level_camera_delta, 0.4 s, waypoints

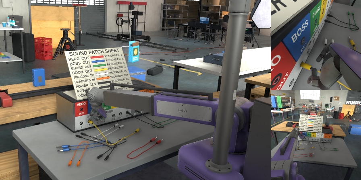R -222 675 1648, -48 85 19, 74 28 62, 7, tips 17 29 104, 18 67 105, 6 36 86, -8 31 78, -18 32 70. Base. Camera 751, 1 28 96, 100 -4 0

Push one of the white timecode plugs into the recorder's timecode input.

R520488500503486487501t500500500i500500500m500500500r500500500l500500501 B500500500
